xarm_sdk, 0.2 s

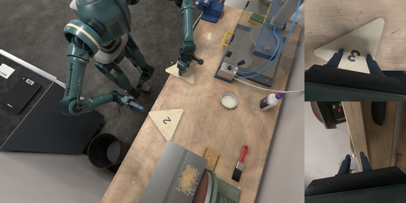R 378 -322 876, 100 1 0, 0 0 -100, 29. L 502 31 898, 0 0 -100, -21 -98 0, 70. Camera 633 -510 1752, -24 28 -93, 88 47 -8
right.set_servo_cartesian([377.7, -322.1, 876.3, -90.0, 0.2, -89.2])
right.set_gripper_position(228)
left.set_servo_cartesian([501.5, 30.7, 897.9, -180.0, -0.1, -12.4])
left.set_gripper_position(539)

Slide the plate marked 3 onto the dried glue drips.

right.set_servo_cartesian([378.3, -322.4, 876.1, -90.1, 0.2, -89.2])
left.set_servo_cartesian([501.4, 25.7, 892.9, -180.0, -0.1, -13.9])
left.set_gripper_position(541)
